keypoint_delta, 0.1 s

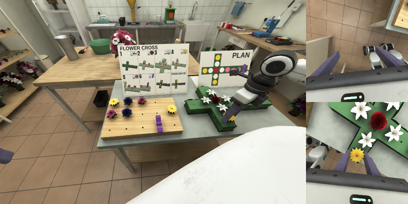R 353 393 276, 0 100 -1, 89 0 46, 47. L -401 254 39, 0 100 0, 90 0 44, 128. Base. Head -26 46. Camera 429, 0 73 69, 100 0 0

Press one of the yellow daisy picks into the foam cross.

R499508499509500506492500497 L500500500 B500500500 E500500
